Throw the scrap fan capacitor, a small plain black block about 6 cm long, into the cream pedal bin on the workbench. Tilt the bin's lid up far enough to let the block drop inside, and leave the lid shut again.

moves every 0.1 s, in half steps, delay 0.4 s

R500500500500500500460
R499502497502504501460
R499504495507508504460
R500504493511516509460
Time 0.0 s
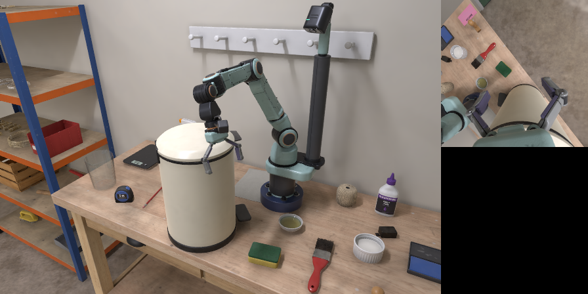C527 R499614438523594476419505441092e521568509

R498504492515524513473
R499502495515530518500
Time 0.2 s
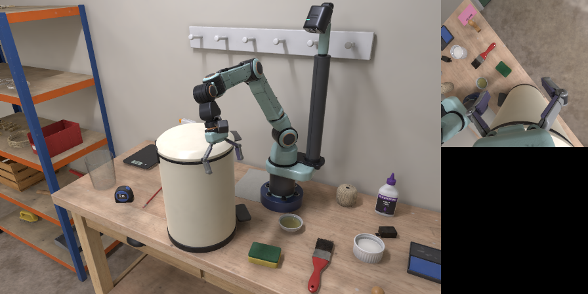C527 R499614438523594476419505442092e521568509

R500498496518534522500
R500496500517536523500
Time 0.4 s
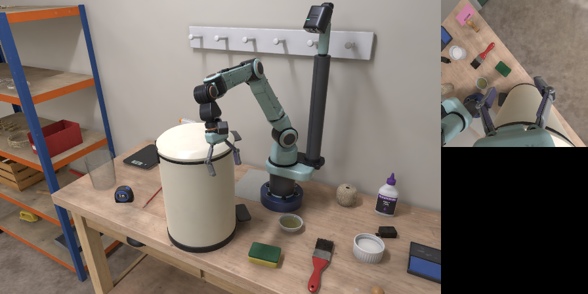C527 R499614438521595477417505444063e522567509

R502494501517538523500
R501494505517538523500
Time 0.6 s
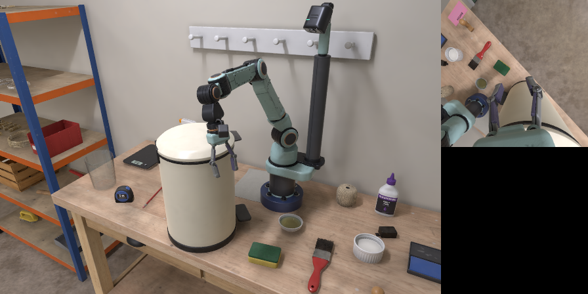C527 R499614437516597480413504451046e524567506

R503492506516538525500
R504492509516538525500
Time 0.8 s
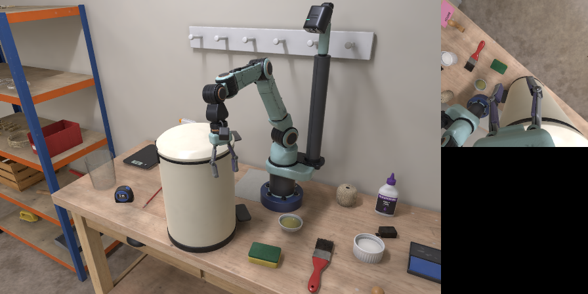C527 R499614437507598484408500460046e528566504

R505492512516538525500
R507492516516536525500
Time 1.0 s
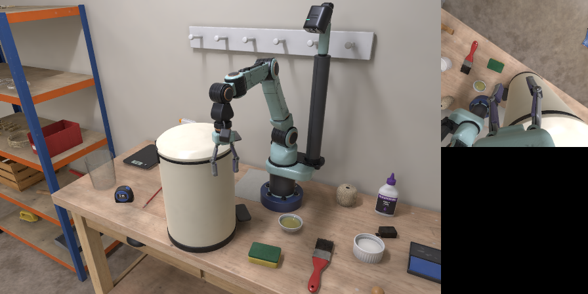C527 R499614437499599489404496471046e533565501

R509492517516536525500
R510492519514538524500
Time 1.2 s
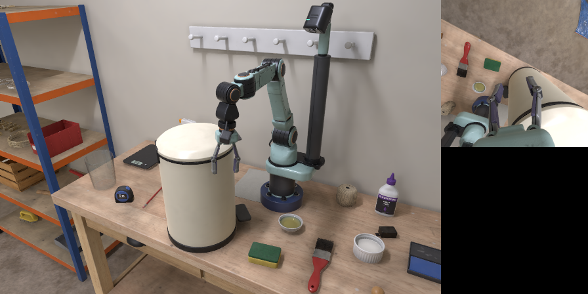C527 R499613437491599494402490482046e537565498

R510494519514538524500
R510494522514538524500
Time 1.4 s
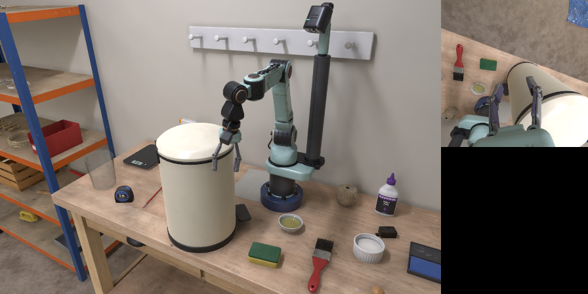C527 R499613439483599500402483492046e542565495

R509494524516536525500
R510494527516536525500
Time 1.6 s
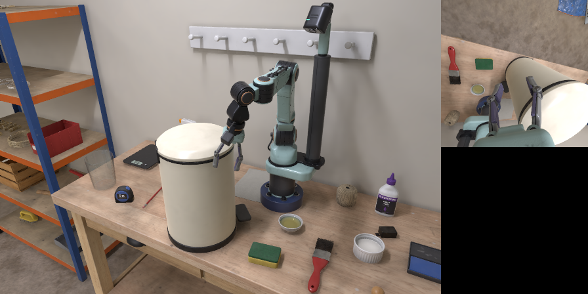C527 R500612440476597507403476502046e546566492

R512494528516536525500
R513496530515536527500
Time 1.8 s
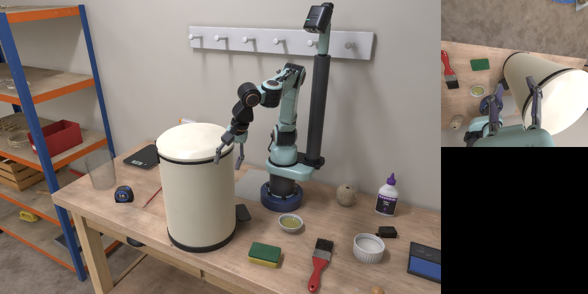C527 R501611442471595514406469512046e550567488

R514496531516536528500
R515498534516536528500
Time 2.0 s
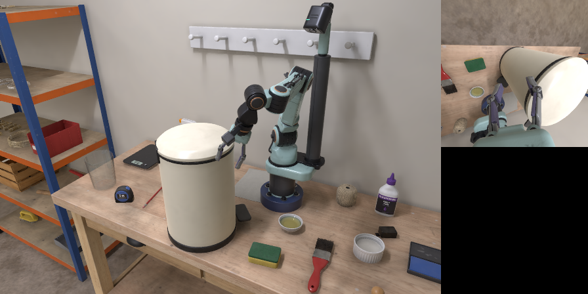C527 R502611444466591522410461521046e555570484

R515498534517536526500
R516498537517536526500
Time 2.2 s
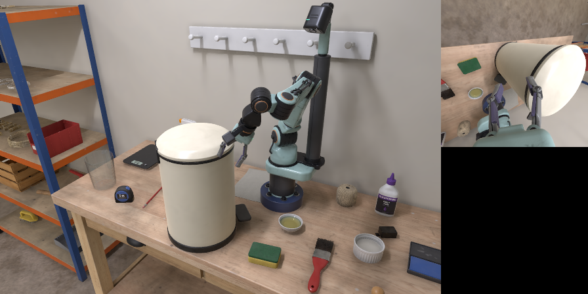C527 R503610447462588530416454529046e560573480

R517498539519534527500
R517500542521534528500
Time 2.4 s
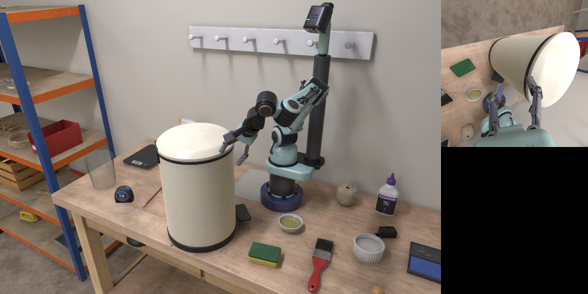C527 R504610449458583538424445535046e565576477

R517502542521532528500
R518504545521532528500
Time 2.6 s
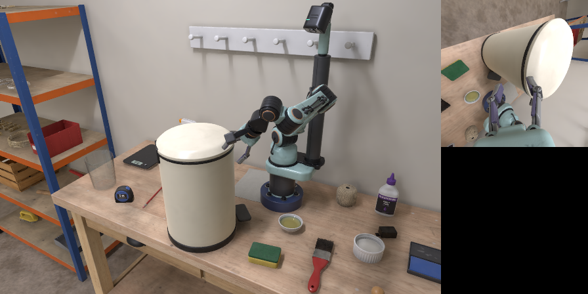C527 R505610452456577547433438540046e569581473

R520504546521530528500
R521504549524530527500
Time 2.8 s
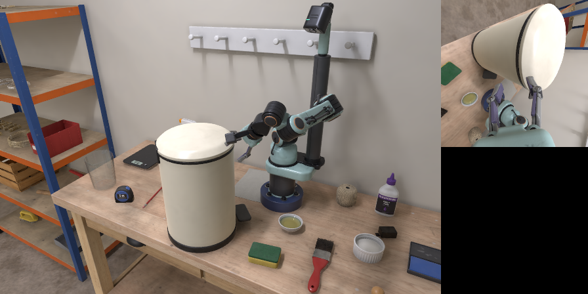C527 R507610456456571555442430543046e573587469

R520506550526528527500
R518506549526528527500
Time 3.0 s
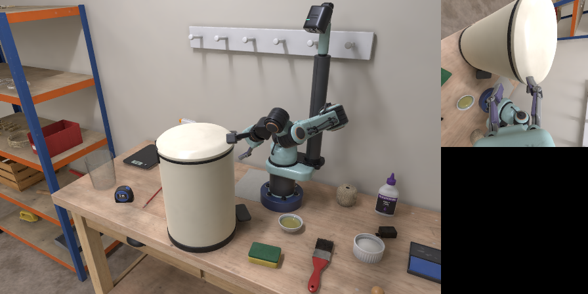C527 R509610460456563564453423543046e577593466

R516508548526524524500
R514508545521520519500
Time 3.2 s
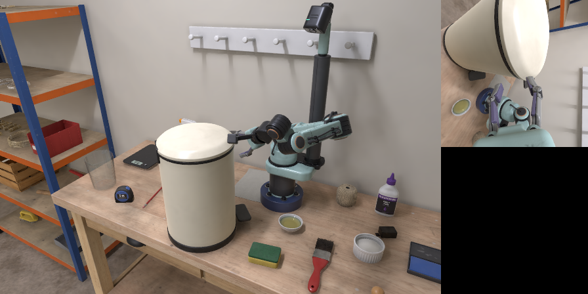C527 R510610464457555572464417542046e580599463

R509508540517516514500
R505506528511510509500
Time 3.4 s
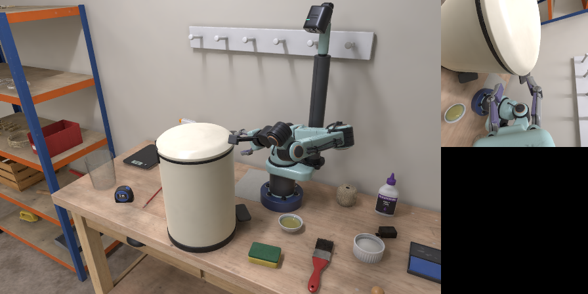C527 R512611468459546579474411538046e582606461

R503504515507506504500
hold
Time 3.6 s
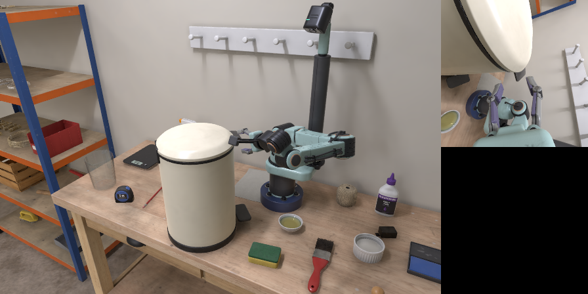C527 R513612472462537585483407533046e583612459

hold
hold
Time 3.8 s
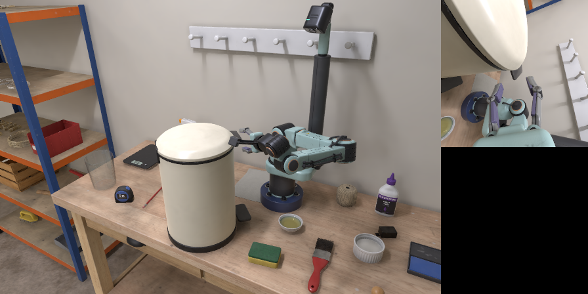C527 R514612476465531588488405529046e584616459

R493504517500500500487
R487508532
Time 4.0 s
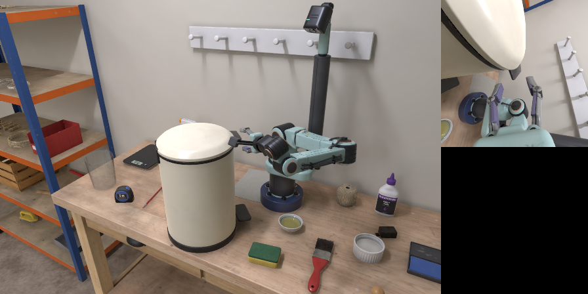C527 R514613477466529589490404527046e585617459

R485512542500502500500
R485514542
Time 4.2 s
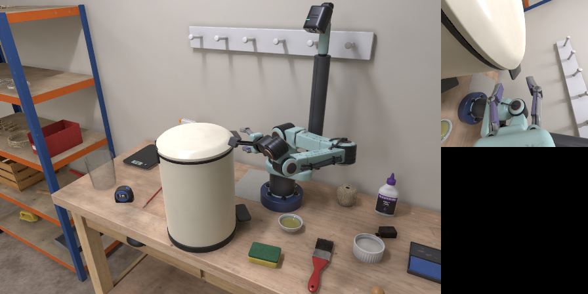C527 R514613477466529590490404527046e584617459

R486512536
R490508526
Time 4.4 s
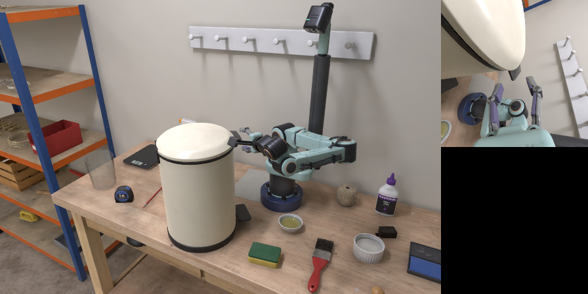C527 R514613479466529590490404527045e585616459

R494504515
R496502507
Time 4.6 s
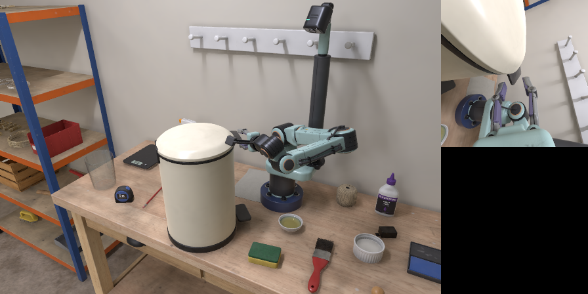C527 R512614482467529590490404527033e585609461

R498496503503498499500
R499488502505498496500
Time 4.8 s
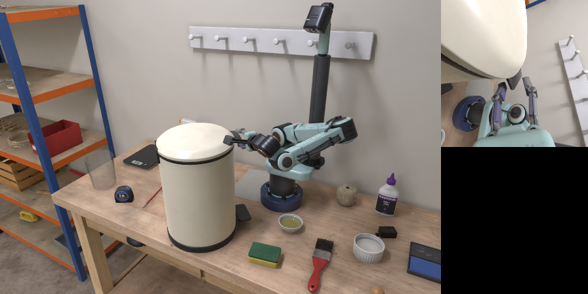C527 R511615485467529590490404527033e584602464

R500478500508496493500
R498470499510496490500
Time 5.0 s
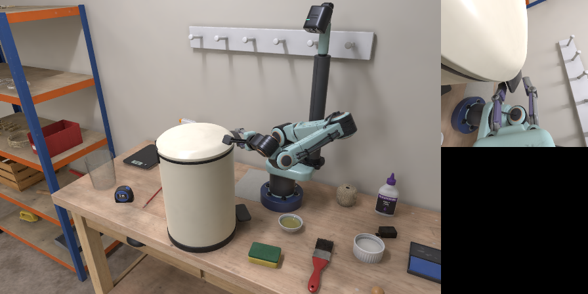C527 R511615487467529590490404527033e583599465

R498462499514494487500
R497454498518492485500
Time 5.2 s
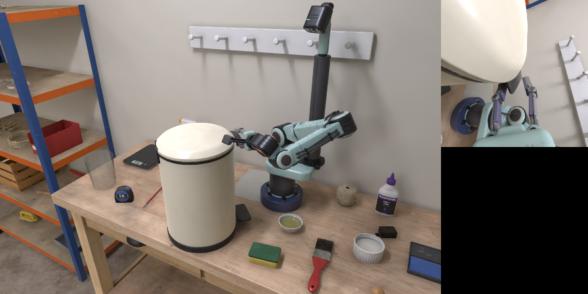C527 R511615487466528590490404526033e583598465

R494444499522490482500
R489436499524490479500e498538483
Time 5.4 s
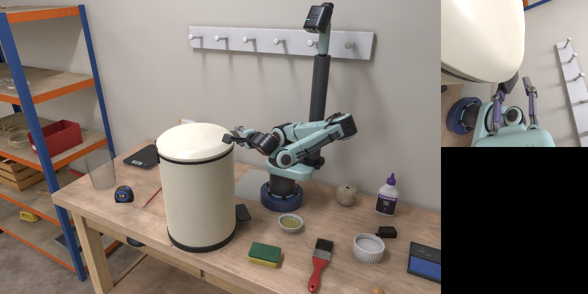C527 R510613487466527590487404524033e584600465

R484426496525486477500
R480420495527484474500
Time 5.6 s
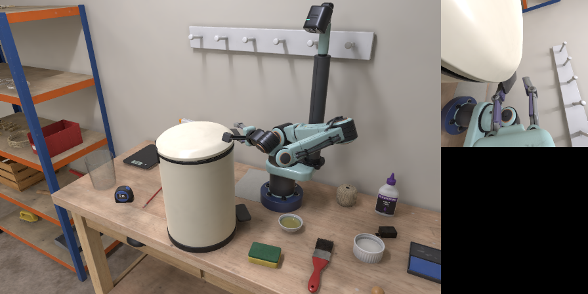C527 R510610487466524591483403519034e584602464

R472416493528482472500
R467414493528482472500
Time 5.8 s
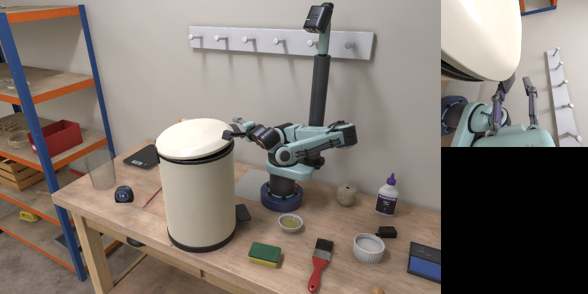C527 R510605487464520591477403512034e584605462

R461414492528480472500
R456416489528478472500
